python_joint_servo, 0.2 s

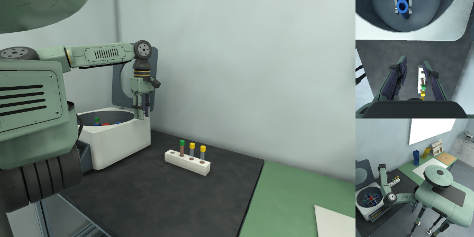R joints -68 115 74 103 62 99 59, 666 78 201, 0 0 -100, 98 -17 0, 39. Torso joints 617. Base. Camera 68 -323 385, 89 36 -27, 38 -92 2
arm.servo_j([-1.181, 2.008, 1.293, 1.795, 1.077, 1.724, 1.033])
arm.gripper.move(0.039)
torso.move(0.617)
base.move(0.000, 0.000, 0.000)

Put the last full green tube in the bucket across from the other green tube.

arm.servo_j([-1.088, 1.980, 1.281, 1.804, 1.095, 1.735, 0.931])
torso.move(0.616)
